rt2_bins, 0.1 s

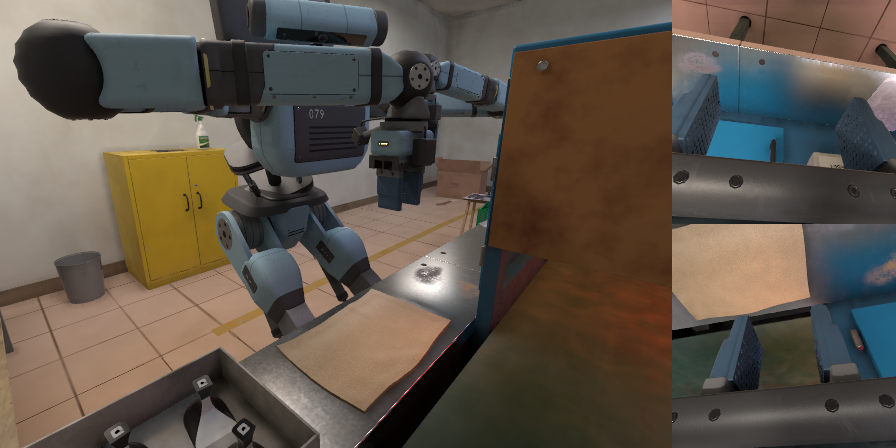R 523 -263 950, 0 0 -100, 3 100 0, 42. L 360 80 1017, 0 0 -100, 0 100 0, 94. Camera 794 -700 1060, -65 70 -29, 73 68 -1

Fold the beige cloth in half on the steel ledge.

0 128 128 121 128 128 128 141 128 128 121 128 128 128 0
